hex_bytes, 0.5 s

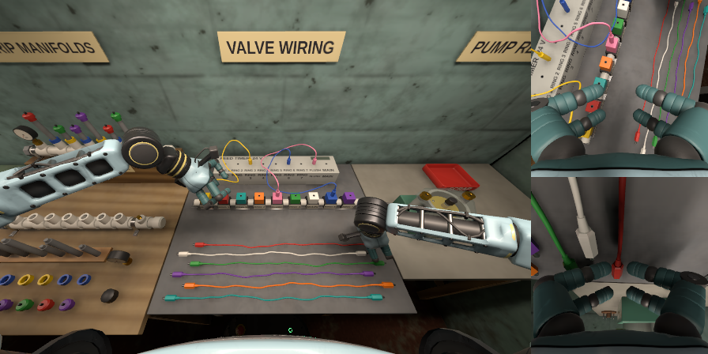R 351 579 220, 44 90 3, -9 1 100, 16, tips 19 -16 109, 19 16 109, -19 16 109, -19 -16 109. L -113 400 304, 57 81 15, 26 0 -97, 35, tips 19 26 110, 19 -25 110, -19 -26 110, -19 26 110. Base. Head 0 49. Camera 589, 0 75 66, 100 0 0

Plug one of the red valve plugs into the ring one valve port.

8277FD8507F98007F4DB88008008008008008008008008008008008007FD8047FB800800800B09800800800800800800800800800800800800800800800800800
